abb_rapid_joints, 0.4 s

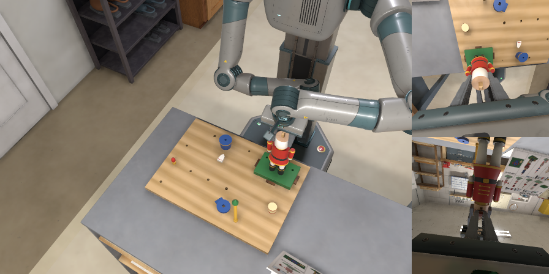R joints 27 0 -92 106 -75 -94 -105, 480 134 1092, 98 4 18, -4 100 -1, 11. L joints 84 34 -87 108 97 -93 77, 517 135 1093, -20 -2 -98, 5 -100 1, 45. Torso joints 867. Base. Camera 1194 330 2101, -46 -34 -82, -51 86 -7
T_ROB_R: MoveAbsJ [26.5,0.4,-92.1,106.2,-74.5,-94.0,-104.5], vmax, fine, tool0;
T_ROB_R: g_MoveTo 10.8;
T_ROB_L: MoveAbsJ [83.8,34.3,-87.0,108.2,96.5,-93.2,77.1], vmax, fine, tool0;
T_ROB_L: g_MoveTo 44.5;
Set_torso [867.0];
Set_base [0.0,0.0,0.0];

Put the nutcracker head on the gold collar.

T_ROB_R: MoveAbsJ [26.6,0.4,-91.9,106.2,-74.3,-93.9,-104.5], vmax, fine, tool0;
T_ROB_R: g_MoveTo 41.8;
T_ROB_L: MoveAbsJ [83.8,34.3,-87.1,108.3,96.4,-93.2,77.2], vmax, fine, tool0;
T_ROB_L: g_MoveTo 34.7;
Set_base [-0.1,-0.1,0.0];
